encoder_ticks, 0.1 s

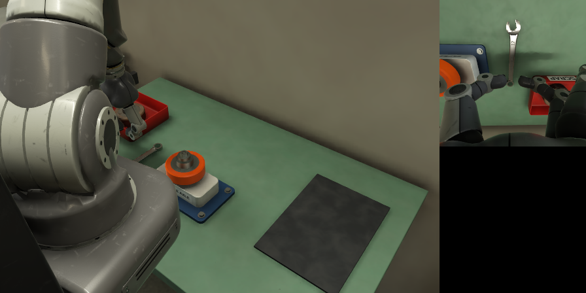R joints -26 41 13 115 -27 28 -30, 443 295 120, 1 2 -100, 22 98 2, 20, tips 0 -23 158, 30 123 158, 0 20 160, -30 122 160. Torso joints 935. Base. Camera -142 -325 727, 67 38 -63, 48 -88 -2
1752,2518,2197,3362,1740,2364,1705,20,0,-23,158,30,123,158,0,20,160,-30,122,160,935,0,0,2048

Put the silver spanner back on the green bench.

1766,2490,2213,3363,1743,2402,1683,19,0,-23,158,30,125,158,0,20,160,-30,126,156,935,0,0,2048
